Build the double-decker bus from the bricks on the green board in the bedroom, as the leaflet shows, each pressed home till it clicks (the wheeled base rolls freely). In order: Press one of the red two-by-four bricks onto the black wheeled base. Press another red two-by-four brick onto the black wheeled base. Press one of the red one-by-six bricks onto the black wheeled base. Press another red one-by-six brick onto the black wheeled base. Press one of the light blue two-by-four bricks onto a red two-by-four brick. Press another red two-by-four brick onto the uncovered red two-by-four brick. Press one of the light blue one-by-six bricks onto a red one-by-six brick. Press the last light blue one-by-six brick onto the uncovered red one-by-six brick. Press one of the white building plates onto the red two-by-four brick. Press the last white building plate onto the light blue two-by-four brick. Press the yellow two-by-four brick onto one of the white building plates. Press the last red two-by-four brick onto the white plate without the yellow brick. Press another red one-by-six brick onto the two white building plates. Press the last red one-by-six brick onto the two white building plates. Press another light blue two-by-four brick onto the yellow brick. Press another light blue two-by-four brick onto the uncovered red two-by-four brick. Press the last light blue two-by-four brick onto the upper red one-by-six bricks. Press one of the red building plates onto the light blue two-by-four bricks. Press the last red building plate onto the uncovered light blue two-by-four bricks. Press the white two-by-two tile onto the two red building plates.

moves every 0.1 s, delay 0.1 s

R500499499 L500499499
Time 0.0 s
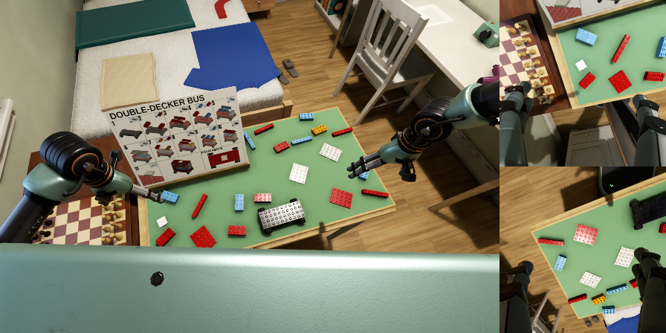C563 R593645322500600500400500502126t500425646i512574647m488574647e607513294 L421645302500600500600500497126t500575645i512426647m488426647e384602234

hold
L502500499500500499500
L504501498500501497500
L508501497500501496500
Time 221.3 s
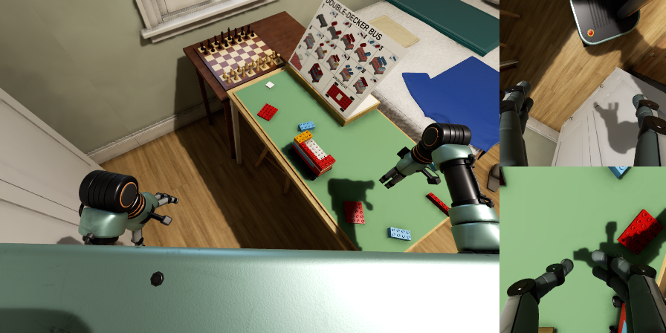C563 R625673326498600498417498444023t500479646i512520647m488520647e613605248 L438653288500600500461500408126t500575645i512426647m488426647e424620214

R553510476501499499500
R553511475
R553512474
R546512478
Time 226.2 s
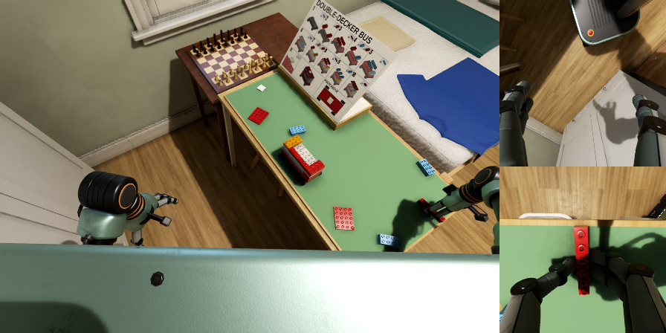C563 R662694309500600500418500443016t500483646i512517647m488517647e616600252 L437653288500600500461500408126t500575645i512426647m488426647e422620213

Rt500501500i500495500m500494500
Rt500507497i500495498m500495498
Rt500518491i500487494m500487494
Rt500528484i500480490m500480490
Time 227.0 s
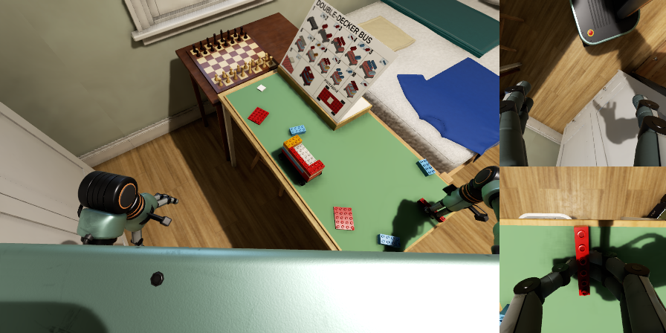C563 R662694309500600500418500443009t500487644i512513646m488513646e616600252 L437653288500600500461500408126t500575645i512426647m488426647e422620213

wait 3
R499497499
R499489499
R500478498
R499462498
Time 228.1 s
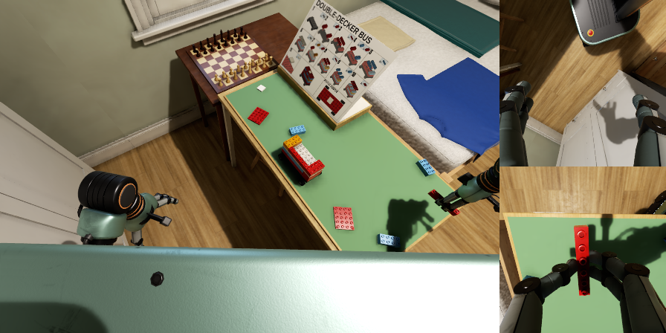C563 R658673311500600500418500442009t500487644i512513646m488513646e625592242 L437653288500600500461500408126t500575645i512426647m488426647e422620214

R449477522499501501500
R445484524
R444488525500501501500
R445491524500501501500
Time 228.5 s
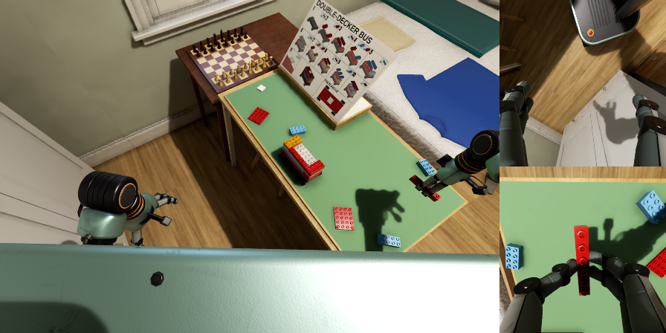C563 R635664321500600499418499443009t500487644i512513646m488513646e622596243 L437653288500600500461500408126t500575645i512426647m488426647e422620213

R444492524
R445494524500501501500
R443495525
R444497525
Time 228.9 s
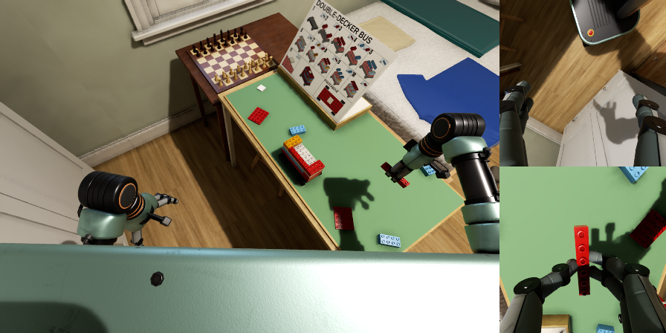C563 R615662330499600499417498444009t500487644i512513646m488513646e611606250 L437653288500600500461500408126t500575645i512426647m488426647e422620213

R443497524499500501500
R444498524499501501500
R446499524
R446500524
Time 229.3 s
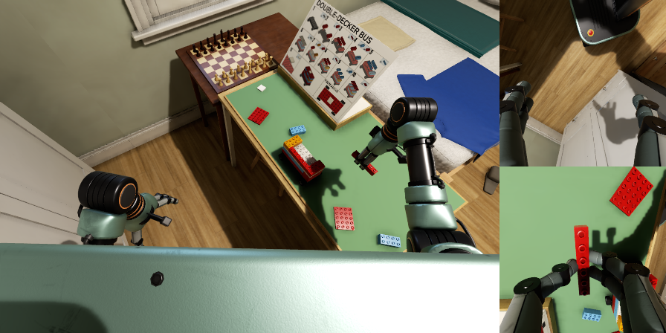C563 R592661341497600498416497445009t500487644i512513646m488513646e592616262 L437653288500600500461500408126t500575645i512426647m488426647e423620213

R445500523
R445502523500501500500
R446503523500501501500
R450505522t500527485i500477489m500477488
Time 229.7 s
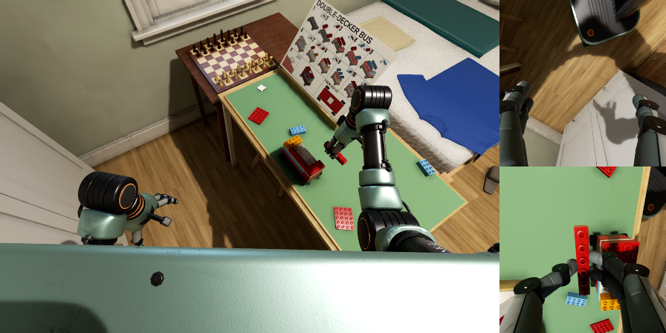C563 R570662351497600498416496446009t500487644i512513646m488513646e570618272 L437653288500600500461500408126t500575645i512426647m488426647e423620213

R458506518
R470507512500501500500
R482507507
R493505502
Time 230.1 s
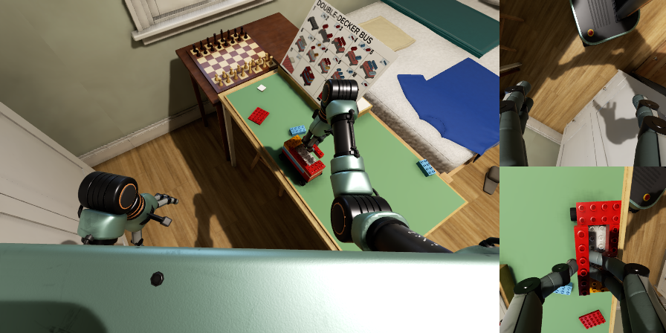C563 R555665358497600497415496447009t500487644i512513646m488513646e557614279 L437653287500600500461500408126t500575645i512426647m488426647e423620213

hold
R499499498
hold
hold
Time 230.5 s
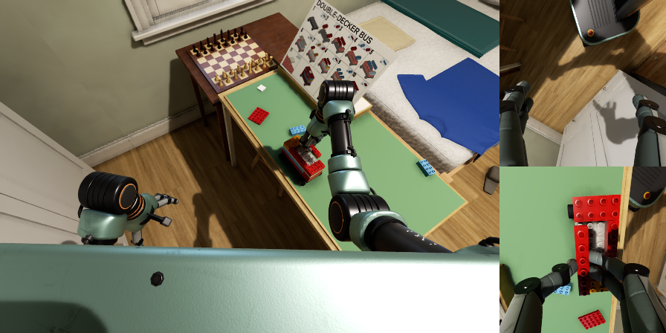C563 R554666359496600498415496447009t500487644i512513646m488513646e556614280 L437653287500600500461500408126t500575645i512426647m488426647e423620213

R500502499502499501500
R501505498504499502500
R501506497
R500505498501500501500
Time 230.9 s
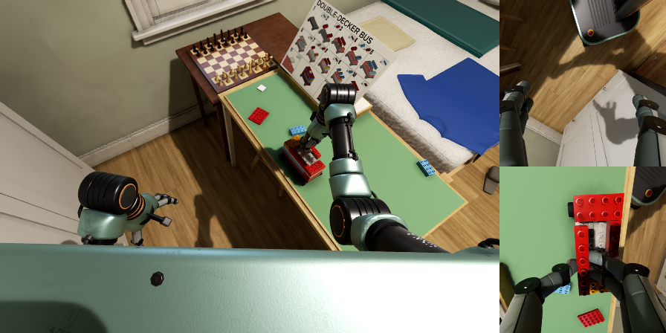C563 R555668358495600501416496446009t500487644i512513646m488513646e556615278 L437653287500600500461500408126t500575645i512426647m488426647e423620213

R499504499
R499503499
R499502498
R500501497
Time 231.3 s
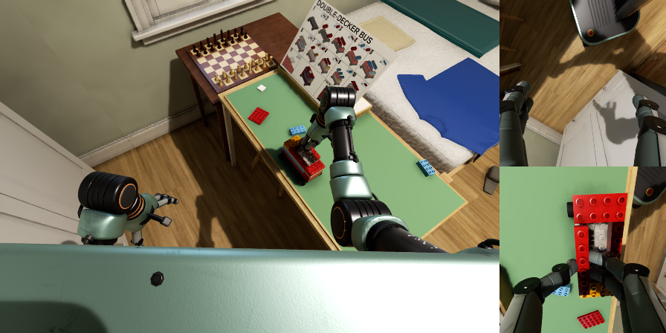C563 R555670358494600501416496446009t500487644i512513646m488513646e557616277 L437653288500600500461500408126t500575645i512426647m488426647e423620213

R501501497499500499500
R501503497498500498500
R499504498497500498500
R498505499497500498500
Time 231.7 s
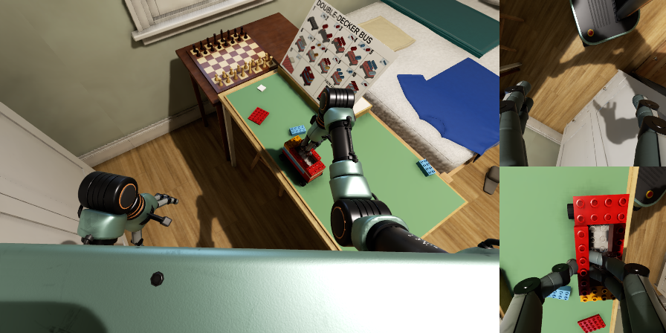C563 R555671358496600499416496446009t500487644i512513646m488513646e557616278 L437653288500600500461500408126t500575645i512426647m488426647e423620213

R499504499
hold
R500500499
R499499499
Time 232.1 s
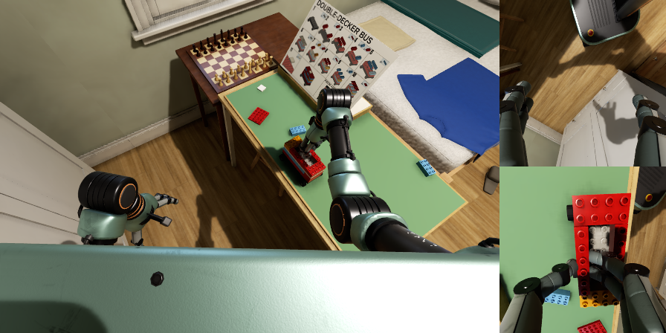C563 R555672357497600497416496446009t500487644i512513646m488513646e556615279 L437653287500600500461500408126t500575645i512426647m488426647e423620213

hold
hold
R499500499
hold
R499501498
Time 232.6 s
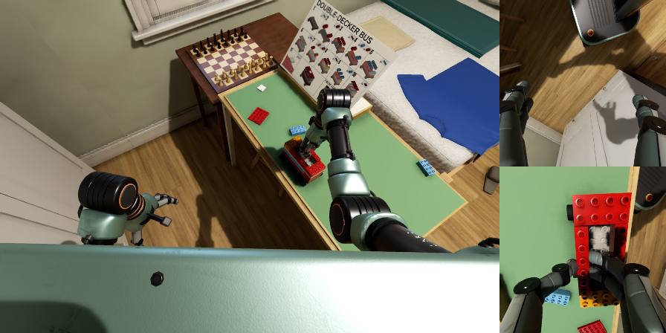C563 R555673357497600497416496446009t500487644i512513646m488513646e556615279 L437653288500600500461500408126t500575645i512426647m488426647e423620213

R500502498
R499503499
R499504499
R499505499
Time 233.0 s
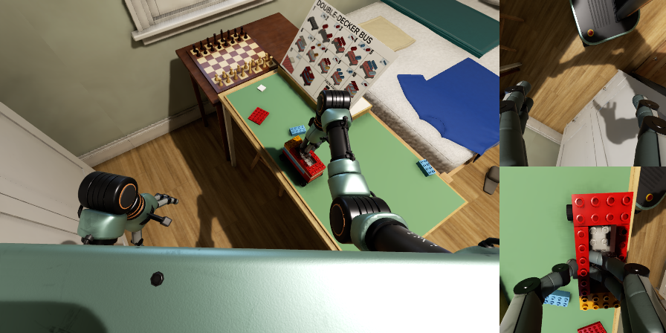C563 R555674358497600497416496446009t500487644i512513646m488513646e556615279 L437653288500600500461500408126t500575645i512426647m488426647e423620213

R500508498
R500509498t500526486i500477488
R500510498
R500509498
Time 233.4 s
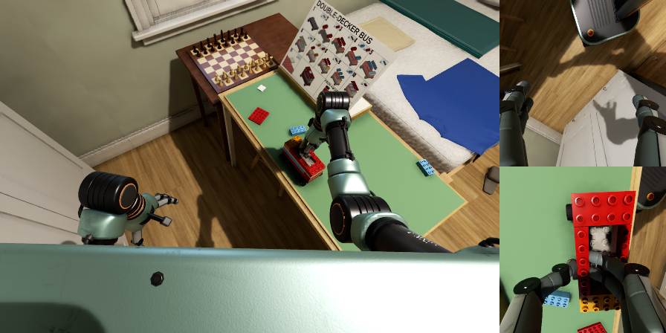C563 R555675358497600497416496446009t500487644i512513646m488513646e557615280 L437653288500600500461500408126t500575645i512426647m488426647e423620214

R500509497
hold
Rt500528484i500478490m500478490
R501506497
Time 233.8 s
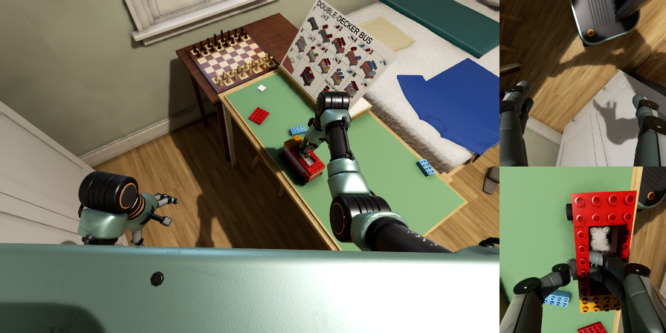C563 R555675359497600498416496446009t500487644i512513646m488513646e557615280 L437653288500600500461500408126t500575645i512426647m488426647e424620214

R501504497
R500504497
hold
hold
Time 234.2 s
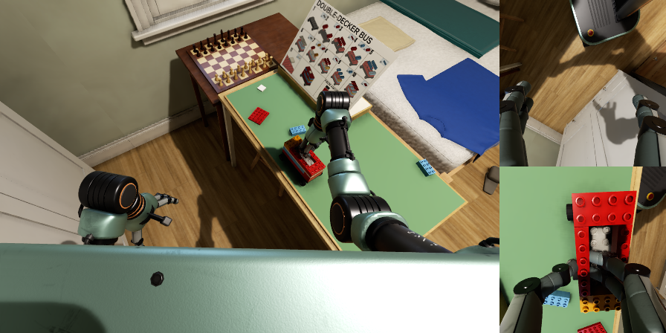C563 R555675358497600497416496446009t500487644i512513646m488513646e557615280 L437653288500600500461500408126t500575645i512426647m488426647e423620213

hold
hold
hold
R500502498t500521490i500483493m500483493
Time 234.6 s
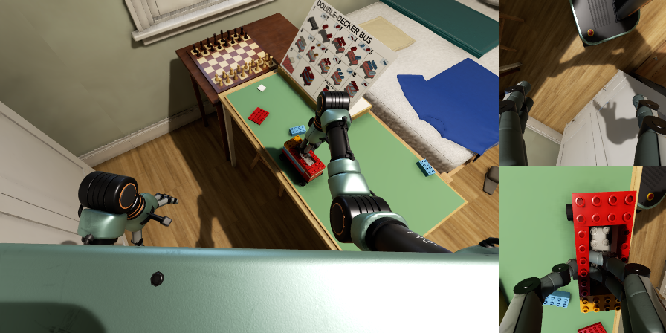C563 R555675358497600497416496446009t500487644i512513646m488513646e557615280 L437653288500600500461500408126t500575645i512426647m488426647e423620213

R500500498t500508497i500494498m500494498
Rt500499500i500501500m500501500
R500499498t500498500i500502500m500502500
R499491498t500497500i500503500m500503500
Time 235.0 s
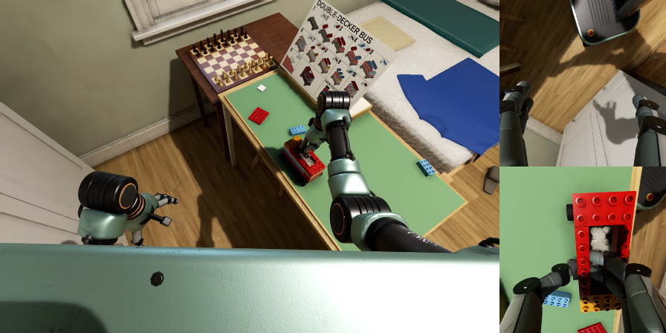C563 R555675358497600497416496446012t500486645i512515646m488515646e556615279 L437653288500600500461500408126t500575645i512426647m488426647e423620213

R501482496t500497500i500503500m500503500
R508475488500503499500
R517476476500506499500t500497500i500502500m500502500
R526485465500510499500t500497500m500502500
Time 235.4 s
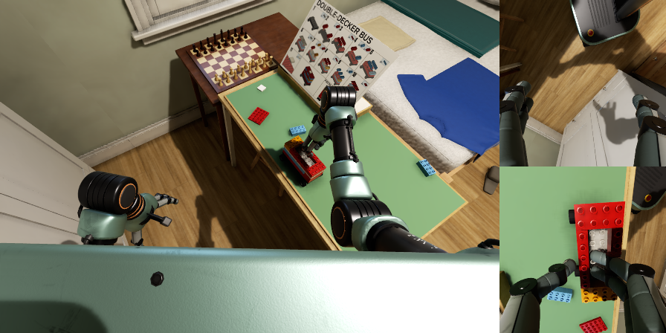C563 R558667354498600497414497448018t500483645i512518646m488518646e557616277 L437653287500600500461500408126t500575645i512426647m488426647e423620213

R532497459500512500500t500497501i500501500
R535504456500513500500i500501500
R534506457500512499500
R533507457499512499500
